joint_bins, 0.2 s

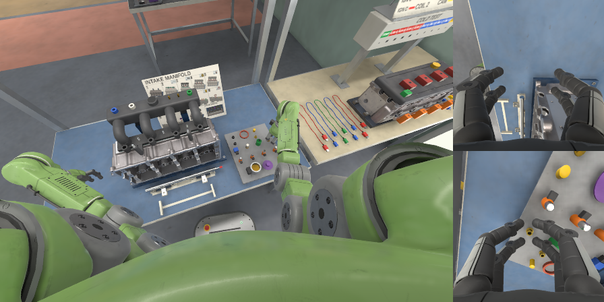R joints 18 4 35 54 145 109 -2, 529 -338 45, 6 -1 -100, -63 77 -5, 12, tips 18 -14 147, 18 14 146, -18 14 147, -18 -14 147. L joints 52 -16 66 57 129 136 -92, 334 517 149, 0 -1 -100, 98 18 0, 84, tips 18 50 146, 18 -50 147, -18 -50 147, -18 50 147. Torso joints 724. Base. Camera 95 -8 830, 45 -6 -89, -14 -99 0

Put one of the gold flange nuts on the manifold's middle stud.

127 129 124 128 130 122 132 25 128 128 128 128 128 128 128 128 128 128 128 128 128 128 128 128 128 128 128 171 128 128 128 128 128 128 128 128 128 128 128 128 128 128 128 128
